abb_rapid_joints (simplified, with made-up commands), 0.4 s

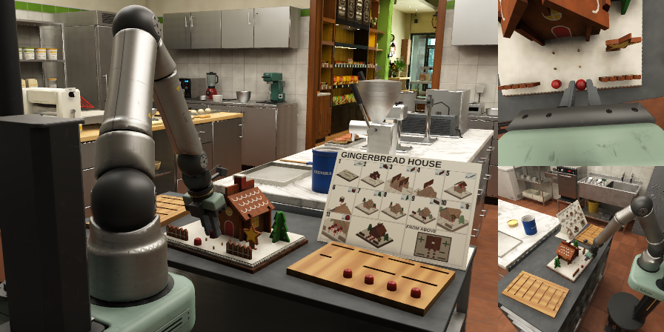R joints -38 32 -22 127 20 6 8, 492 122 77, 34 -4 -94, -11 -99 0, 20. Torso joints 581. Base. Camera -562 -598 525, 85 49 -20, 50 -87 1
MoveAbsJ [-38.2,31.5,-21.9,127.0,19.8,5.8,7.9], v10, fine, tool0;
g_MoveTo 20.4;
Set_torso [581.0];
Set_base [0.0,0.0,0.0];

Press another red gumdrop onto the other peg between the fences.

MoveAbsJ [-36.9,32.7,-20.2,126.9,20.2,4.4,7.7], v30, fine, tool0;
g_MoveTo 0.0;
Set_base [0.1,-0.1,0.0];
